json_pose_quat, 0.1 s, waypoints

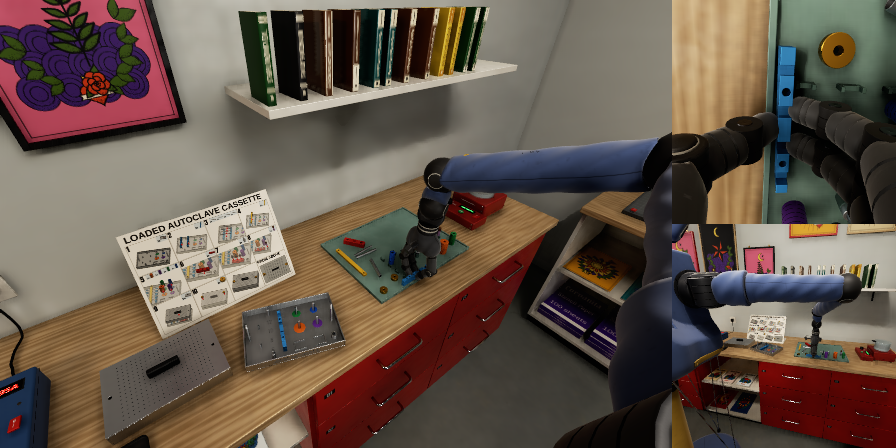R 685 -586 34, 4 1 -100, 98 20 4, 4, tips 0 -14 177, 15 13 178, -15 13 178. Base. Camera 135 -46 756, 74 -34 -59, -42 -91 0
{"arm": {"position": [0.685, -0.586, 0.034], "rotation": [0.011, 0.634, 0.773, 0.018], "gripper": 0.004, "thumb": [0.000, -0.014, 0.177], "index": [0.015, 0.013, 0.178], "middle": [-0.015, 0.013, 0.178]}, "base": [0.000, 0.000, 0.000]}

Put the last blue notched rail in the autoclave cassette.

{"arm": {"position": [0.684, -0.581, 0.072], "rotation": [0.012, 0.634, 0.773, 0.019], "gripper": 0.000, "thumb": [0.000, 0.001, 0.170], "index": [0.015, 0.001, 0.173], "middle": [-0.015, 0.002, 0.173]}}
